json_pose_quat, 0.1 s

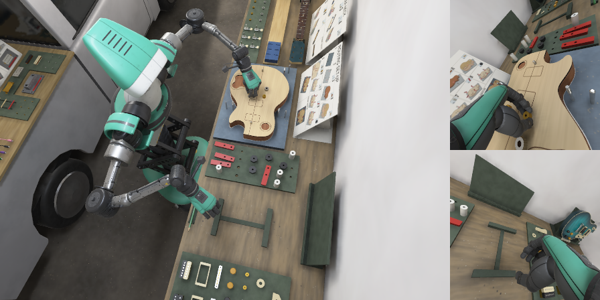R 453 -416 207, -1 1 -100, 91 -42 -1, 28, tips 15 25 124, 21 68 125, 4 69 125, -12 69 122, -27 71 109. L 489 230 73, 0 0 -100, -70 71 0, 9, tips 15 -33 125, 24 -55 125, 7 -59 126, -10 -43 56, -22 -42 50. Base. Camera 656 -664 1303, -16 40 -90, 97 22 -8
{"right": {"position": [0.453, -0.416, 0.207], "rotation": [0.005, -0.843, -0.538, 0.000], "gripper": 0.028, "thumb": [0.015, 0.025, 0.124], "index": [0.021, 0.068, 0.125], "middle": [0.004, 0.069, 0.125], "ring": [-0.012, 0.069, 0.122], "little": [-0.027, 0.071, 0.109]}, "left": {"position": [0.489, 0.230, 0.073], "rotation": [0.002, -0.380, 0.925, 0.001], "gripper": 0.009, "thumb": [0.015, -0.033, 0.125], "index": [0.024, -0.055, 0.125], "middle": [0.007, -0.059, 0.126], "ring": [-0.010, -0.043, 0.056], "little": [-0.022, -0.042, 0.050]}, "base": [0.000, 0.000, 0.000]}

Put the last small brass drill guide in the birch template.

{"right": {"position": [0.453, -0.416, 0.206], "thumb": [0.015, 0.025, 0.125], "ring": [-0.012, 0.070, 0.122], "little": [-0.028, 0.072, 0.109]}, "left": {"rotation": [0.001, -0.380, 0.925, 0.002], "gripper": 0.000, "thumb": [0.015, -0.034, 0.124], "middle": [0.007, -0.058, 0.125], "ring": [-0.011, -0.042, 0.056]}}
